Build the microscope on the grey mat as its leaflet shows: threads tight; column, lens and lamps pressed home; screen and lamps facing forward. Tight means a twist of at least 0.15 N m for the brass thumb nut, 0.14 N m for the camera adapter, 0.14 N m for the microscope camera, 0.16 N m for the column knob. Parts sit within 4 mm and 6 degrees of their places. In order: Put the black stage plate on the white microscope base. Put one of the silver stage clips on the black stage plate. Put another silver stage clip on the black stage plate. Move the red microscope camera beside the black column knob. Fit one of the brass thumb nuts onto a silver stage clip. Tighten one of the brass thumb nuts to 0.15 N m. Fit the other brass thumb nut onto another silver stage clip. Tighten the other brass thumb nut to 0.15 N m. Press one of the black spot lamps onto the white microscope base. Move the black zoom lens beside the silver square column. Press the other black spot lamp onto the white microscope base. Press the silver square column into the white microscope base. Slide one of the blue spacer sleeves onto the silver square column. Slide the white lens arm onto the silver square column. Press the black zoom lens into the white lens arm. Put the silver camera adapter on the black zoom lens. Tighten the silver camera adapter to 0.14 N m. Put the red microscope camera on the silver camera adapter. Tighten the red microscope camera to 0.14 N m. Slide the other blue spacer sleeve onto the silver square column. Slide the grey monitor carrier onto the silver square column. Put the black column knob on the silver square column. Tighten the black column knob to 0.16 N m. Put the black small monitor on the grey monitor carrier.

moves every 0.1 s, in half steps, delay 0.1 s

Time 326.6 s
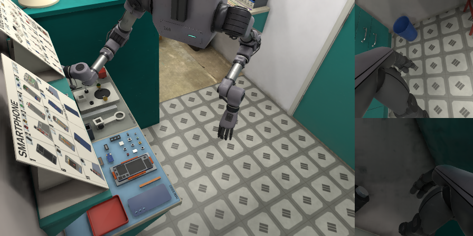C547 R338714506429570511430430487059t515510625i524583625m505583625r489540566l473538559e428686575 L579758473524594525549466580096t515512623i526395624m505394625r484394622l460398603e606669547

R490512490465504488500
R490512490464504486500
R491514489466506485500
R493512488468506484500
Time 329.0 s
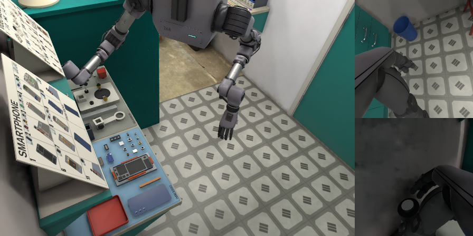C547 R334726488463571440415499552059t515510625i524583625m505583625r489540566l473538559e424687568 L579758473524594525549466580096t515512623i526395624m505394625r484394622l460398603e606669547

R497518495
R497514495500500500500t500502500i500498500m500498500
R498512497t500505500i500495500m500495500
R499508498
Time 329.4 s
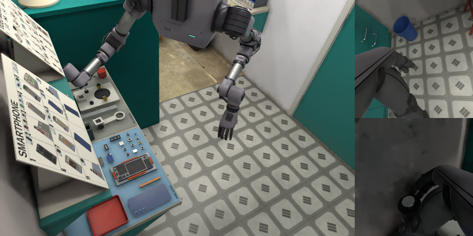C547 R334730487463571440415500553057t515510625i524583625m505583625r489540566l473538559e425689565 L579758473524594525549466580096t515512623i526395624m505394625r484394622l460398603e606669547

Rt500504500i500495500m500495500
Rt500504500i500495500m500495500
Rt500504500i500495500m500495500
Rt500504500i500495500m500495500
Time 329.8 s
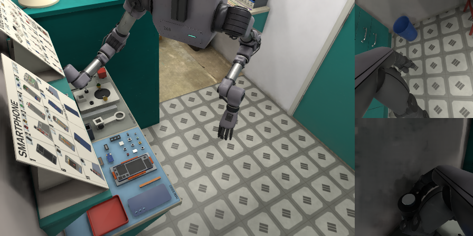C547 R334731487463571440415500553046t515516625i523576626m505576625r489540566l473538559e425689565 L579758473524594525549466580096t515512623i526395624m505394625r484394622l460398603e606669547

Rt500504500i499495500m500495500
Rt500504500i500498500m500499500
Rt500506499i500497499m500497499
R500502500t501518496i499492498m500492497r500500497l500500498
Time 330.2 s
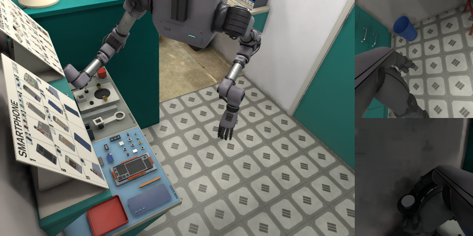C547 R334731487463571440415500553041t515518625i523573626m505573626r489540566l473538559e425689565 L579758473524594525549466580096t515512623i526395624m505394625r484394622l460398603e606669547

R500498500t502529492i499485496m500486495
R508482502500500504500t502530491i499484496m500485495r500500497l500500497
R517464506502498511500t503531491i499482496m500484495r500500497
R535456505503496521500l500500498
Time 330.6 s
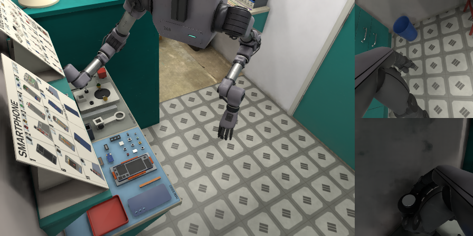C547 R335728487461570440415498553037t514521624i523572625m505573625r489540563l473538557e425688568 L580758473524594525549466580096t515512623i526395624m505394625r484394622l460398603e606669547

R555452499502492531500r500500497l500500498
R568452491502490536500t504531490i499484496r500500497l500500498
R573452486500490537500
R575452482499490535500t505532490r500501497l500501498
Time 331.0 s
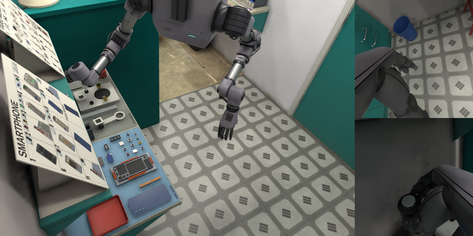C547 R347717487449561439415477548037t514520624i523572625m505572625r489540559l473538554e434690575 L580758473524594525549466580096t515512623i526395624m505394625r484394622l460398603e606669547

R582450483498488536500
R588450484498486536500
R591454485498486533500r500501499l500501498
R594454483499486531500
